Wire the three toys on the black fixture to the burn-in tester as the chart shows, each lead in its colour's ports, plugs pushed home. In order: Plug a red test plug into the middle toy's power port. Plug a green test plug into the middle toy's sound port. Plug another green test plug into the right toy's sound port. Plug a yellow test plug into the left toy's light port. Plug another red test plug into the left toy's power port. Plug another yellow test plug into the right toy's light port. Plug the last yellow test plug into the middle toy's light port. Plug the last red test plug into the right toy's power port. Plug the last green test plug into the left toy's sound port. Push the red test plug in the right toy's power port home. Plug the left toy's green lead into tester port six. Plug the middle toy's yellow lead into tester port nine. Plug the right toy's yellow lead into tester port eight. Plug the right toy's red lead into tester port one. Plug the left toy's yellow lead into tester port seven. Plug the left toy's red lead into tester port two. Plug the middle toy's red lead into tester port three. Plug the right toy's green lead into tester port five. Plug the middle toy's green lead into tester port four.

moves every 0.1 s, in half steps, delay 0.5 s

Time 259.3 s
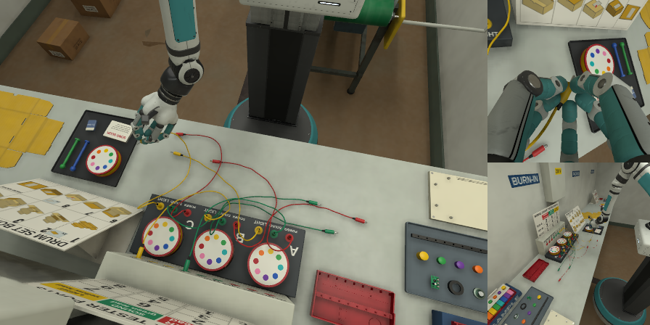C567 R419659336438567459461520590016t500484647i515496647m509513647r491514647l484493647e471522383

R522518390499472503500
R520522388499472503500r498490497l504509497
R515526388501472502500
R511532388500474500500
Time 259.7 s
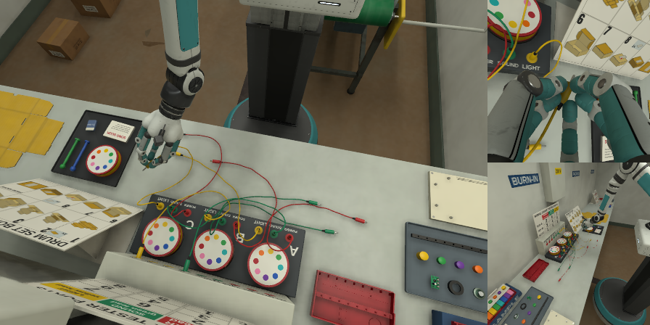C567 R427657315450565443437517576016t500484647i515496647m509513647r491514647l485494646e475523379

R504536399498480501500r498490496
R498540415498486501500
R491538435498490501500l504510496
R488530455499494498500r497489496
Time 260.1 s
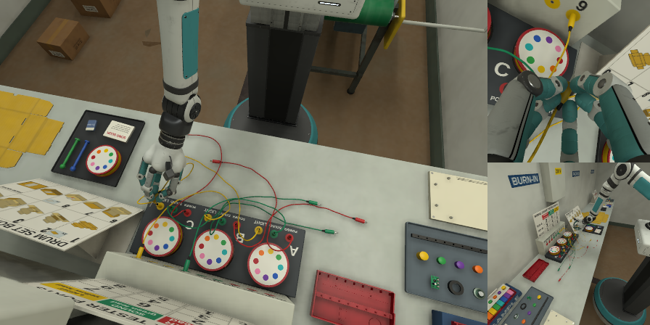C567 R433659294460564435423515562016t500484647i515496647m509513647r491514647l485494647e476531371

R489520474l505510496
hold
Rl505511496
hold
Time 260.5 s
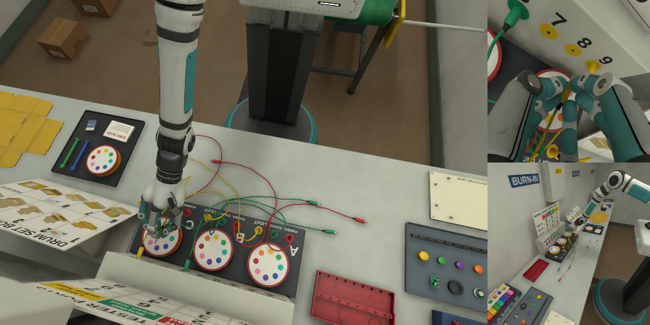C567 R436666270471564429413513548016t500484647i515496647m509513647r491514647l484494647e477545364

hold
hold
R494508490496496502500r497488496
R493508483494494502500l506512496
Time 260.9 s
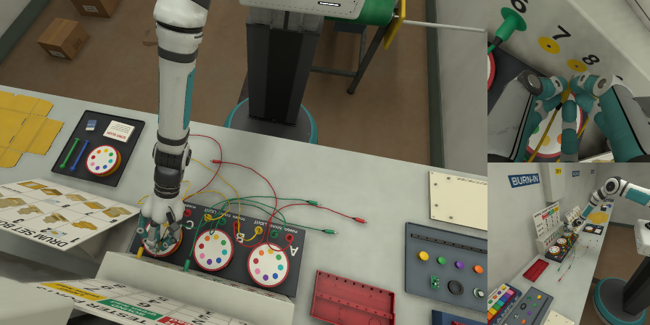C567 R435670264473564428412514546016t500484647i515496647m509513647r491514647l484494647e476551362

R491508482496496500500
R491504484l506512495
R493504488
R493502488r498487495
R493502488
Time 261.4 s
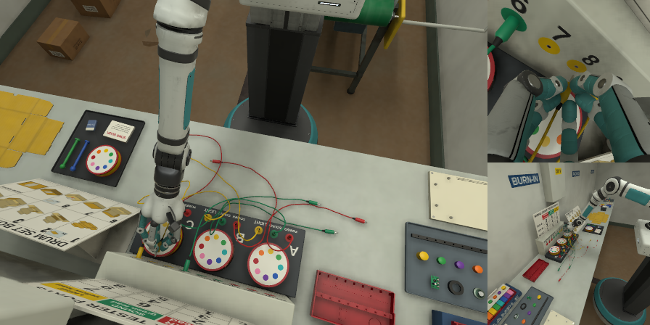C567 R435671264473563427411514544016t500484647i515496647m509513647r491514647l484494647e476552362

R493502488
Rl507512494
Rr499486494l508512494
hold
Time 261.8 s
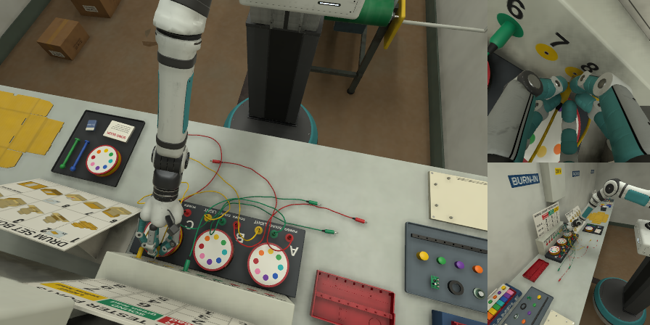C567 R434671261474562426411514543017t500484647i515496647m509513647r490514647l484494647e475554361

hold
R494502496
R496502502r500486494l509512494
R497502508
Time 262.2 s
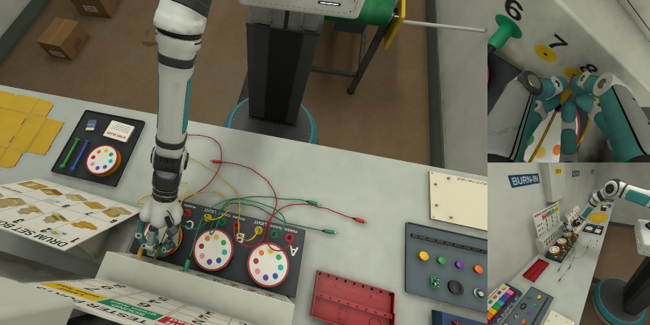C567 R434671261474562426411514543017t500484647i515496647m509513647r489514647l483494647e475555361

R498502512r500485494
R496502506l508513494
R496504500
hold
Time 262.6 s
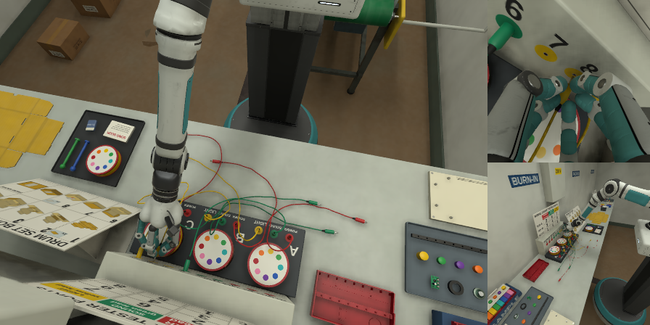C567 R434671261474562426411514543017t500484647i515496647m509513647r490514647l483494647e475554361

Rr498485494l508513493
Rr498484493
hold
hold
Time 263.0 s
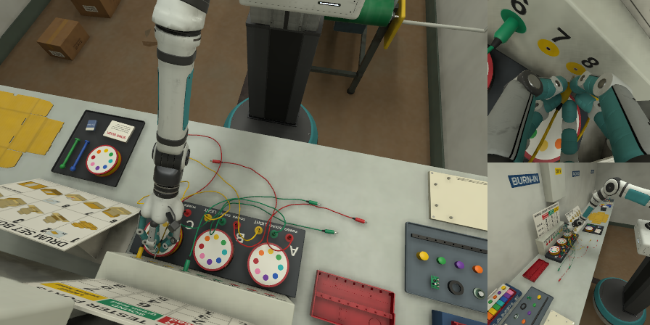C567 R434670263474561425411514543016t500484647i515496647m509513647r491514647l484494647e475553362

hold
R496504491
R497504488
R495504487l507514494
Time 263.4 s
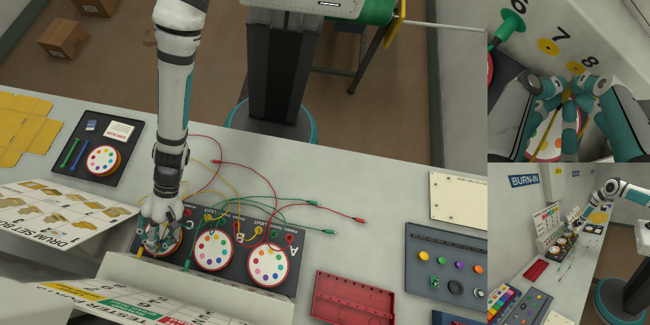C567 R434671264474562425411514543016t500484647i515496647m509513647r491514647l485494647e475553362

R492504486
R493504488r497484494
R495504489
R495504487r497483493
R493504488
